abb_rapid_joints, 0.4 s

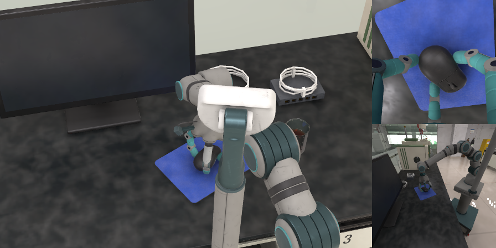R joints -56 26 26 66 6 68 31, 392 482 885, -13 -3 -99, 91 39 -13, 66, tips 0 -41 178, 43 24 179, -33 21 177. Camera -666 -102 2312, 58 37 -73, 53 -85 0
MoveAbsJ [-56.3,25.7,25.6,65.9,5.7,68.2,31.1], vmax, fine, tool0;
g_MoveTo 66.1;
Set_thumb [0.0,-40.6,178.1];
Set_index [42.8,24.0,178.9];
Set_middle [-33.1,20.6,176.9];

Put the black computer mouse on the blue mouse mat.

MoveAbsJ [-56.3,26.1,26.1,66.1,5.4,67.1,31.1], vmax, fine, tool0;
g_MoveTo 51.3;
Set_thumb [0.5,-36.1,176.6];
Set_index [34.4,15.9,176.2];
Set_middle [-30.4,22.6,176.7];
